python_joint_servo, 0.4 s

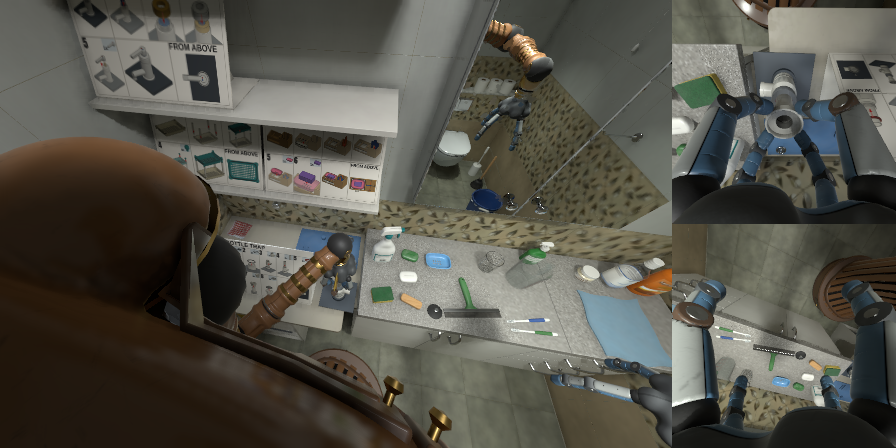R joints 105 76 -99 133 74 -93 -61, 389 -507 478, 0 0 -100, 0 100 0, 195, tips 0 -110 179, 109 0 179, 0 109 179, -109 0 179. L joints -43 -20 31 124 9 -105 -5, 414 230 226, 4 2 -100, -93 37 -3, 50, tips 0 35 178, 34 1 178, 0 -35 177, -35 0 178. Torso joints 687. Base. Head 33 54. Camera 95 37 1122, 49 32 -81, 54 -84 0
right.servo_j([1.835, 1.333, -1.730, 2.328, 1.290, -1.621, -1.065])
right.gripper.move(0.195)
right.move_thumb(0.000, -0.110, 0.179)
right.move_index(0.109, 0.000, 0.179)
right.move_middle(0.000, 0.109, 0.179)
right.move_ring(-0.109, 0.000, 0.179)
left.servo_j([-0.756, -0.345, 0.538, 2.159, 0.149, -1.824, -0.093])
left.gripper.move(0.050)
left.move_thumb(0.000, 0.035, 0.178)
left.move_index(0.034, 0.001, 0.178)
left.move_middle(0.000, -0.035, 0.177)
left.move_ring(-0.035, 0.000, 0.178)
torso.move(0.687)
base.move(0.000, 0.000, 0.000)
head.move(0.574, 0.944)

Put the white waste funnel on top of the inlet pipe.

left.servo_j([-0.754, -0.349, 0.532, 2.140, 0.149, -1.799, -0.093])
left.gripper.move(0.035)
left.move_thumb(0.000, 0.022, 0.172)
left.move_index(0.017, 0.002, 0.170)
left.move_middle(-0.001, -0.017, 0.170)
left.move_ring(-0.017, 0.000, 0.169)
